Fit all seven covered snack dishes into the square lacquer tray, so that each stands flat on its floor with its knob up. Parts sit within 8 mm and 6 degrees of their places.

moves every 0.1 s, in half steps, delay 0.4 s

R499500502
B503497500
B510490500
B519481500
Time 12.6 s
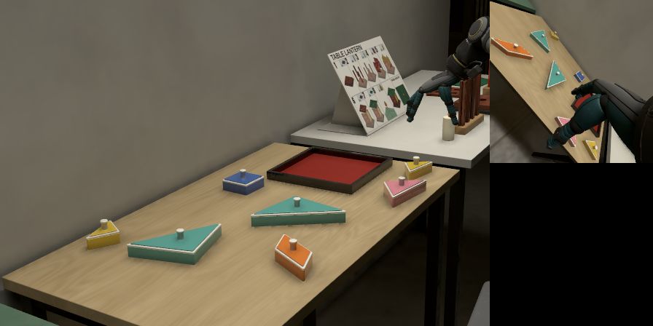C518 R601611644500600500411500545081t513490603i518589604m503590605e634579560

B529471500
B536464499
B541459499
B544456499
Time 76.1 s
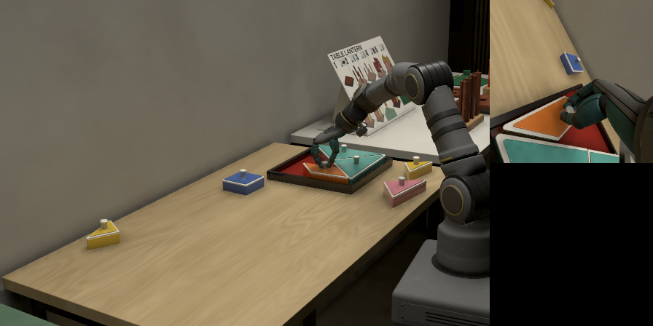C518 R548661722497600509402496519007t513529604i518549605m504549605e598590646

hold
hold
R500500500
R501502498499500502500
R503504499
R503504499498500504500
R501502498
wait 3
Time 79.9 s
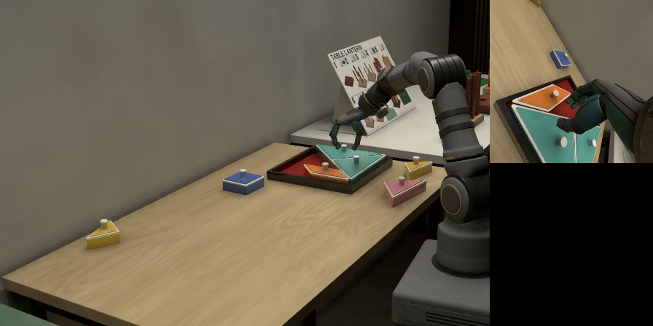C518 R567649725496600508406494532031t513518604i518561605m503561606e605586641

R596500516497520501500
R596498518497520501500
R595496517500520500500
R593498516500520500500
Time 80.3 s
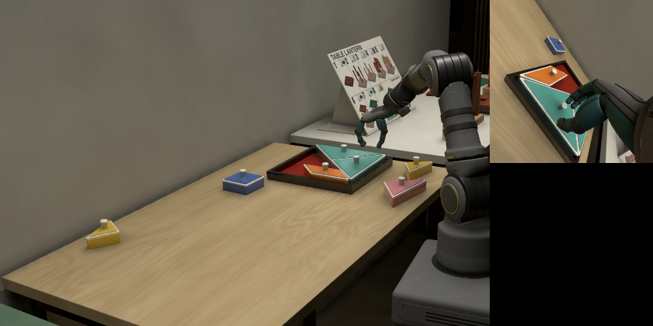C518 R585650728497600507410494543031t513518604i518561605m503561606e609585640

R585506515498518499500
R573518515498516499500
R548534511
R524544506500506500500
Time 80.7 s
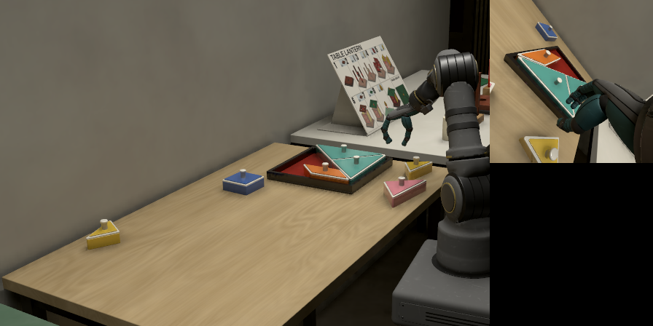C518 R602649731497600507416494554031t513518604i518561605m503561606e612586642

R505540503
R499528502
R497514501
R498506499
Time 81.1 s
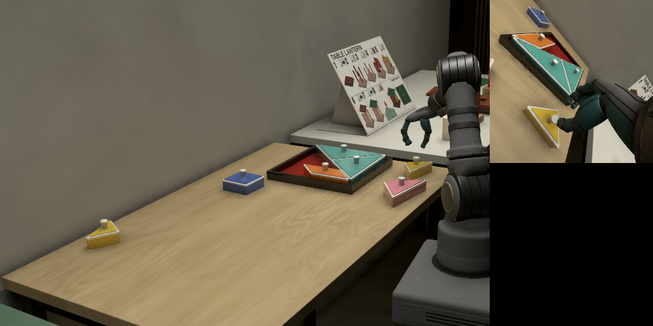C518 R613654733498600506420494560031t513518604i518561605m503561606e614588645

hold
hold
hold
hold
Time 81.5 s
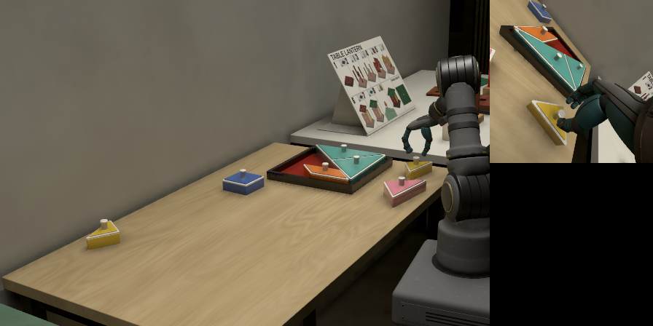C518 R613658733498600506421494561031t513518604i518561605m503561606e614588646

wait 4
R499502502
R499506502
R498512499
R498518499
R498520499
R498520499
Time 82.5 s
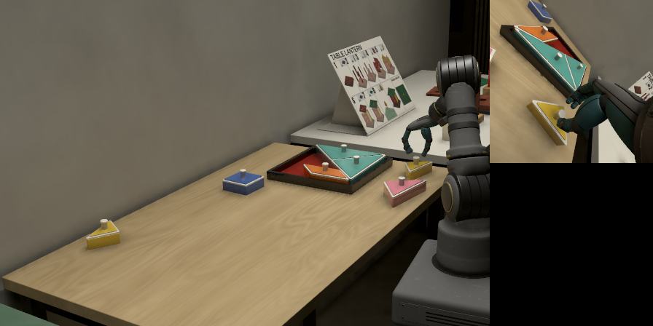C518 R613659733498600506421494561031t513518604i518561605m503561606e614588646

R498516499
R498512499
hold
hold
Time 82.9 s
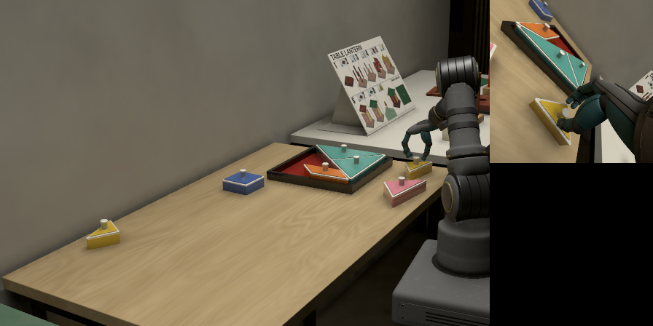C518 R613662733498600506421494561031t513518604i518561605m503561606e614589647

hold
Rt500502500i500498500m500496499
Rt500504500i500495500m500494499
Rm500495500
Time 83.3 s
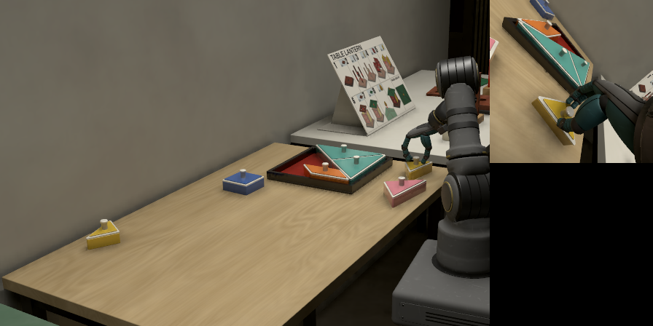C518 R612664733498600506421494561031t513518604i518561605m503561606e614589647

Rt500504500i500495500m500496500
Ri500495500m500496500
Rt500503500i500495500m500495500
Rt500503500i500495500m500495500
Rt500503500i500495500m500495500
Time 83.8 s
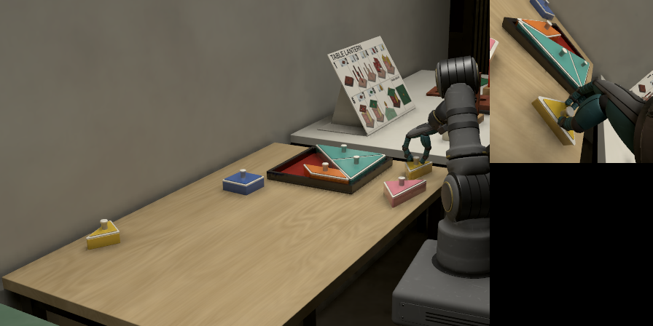C518 R612664733498600506421494561022t513522604i518556605m503556605e614589647

Rt500503500i500495500m500495500
Rt499503500i500495500m500495500
Rt499504500i500495500m500500499
Rt500499500i500494500m500501499
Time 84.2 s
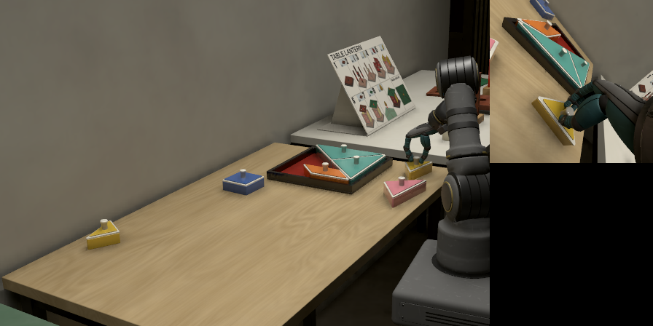C518 R612664733498600506421494561013t513525604i518550605m503550605e614589647

Rt500503499i499498499m500497499
Rt501507498i499496498m500495499
Rt501509498i499496497
Ri500498498
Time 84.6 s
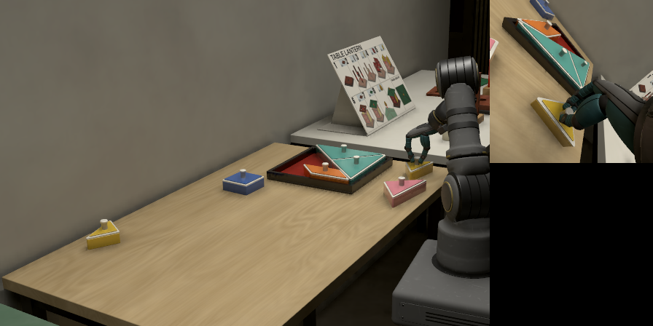C518 R612664733498600506421494561010t513526605i518546606m503549605e614589647

hold
hold
Rt500506498
hold
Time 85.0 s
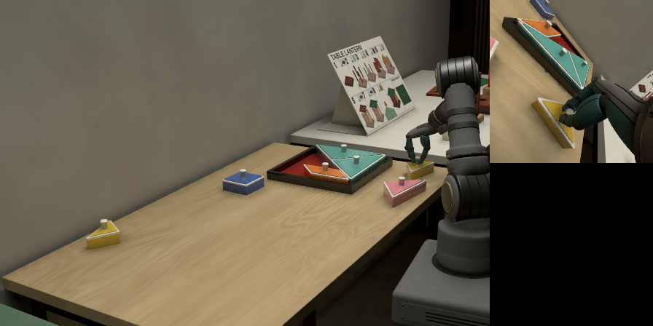C518 R612664733498600506421494561007t513526604i518544605m503547605e614589647

hold
hold
hold
R499496502
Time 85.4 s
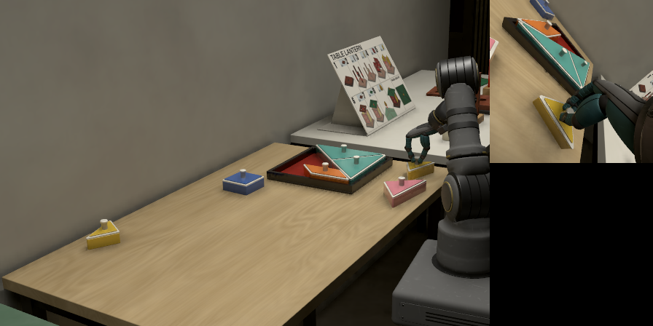C518 R612664733498600506421494561007t513527604i518545605m503548606e614589647

R499490502
R499482502
R498474499
R500464500
R498454499
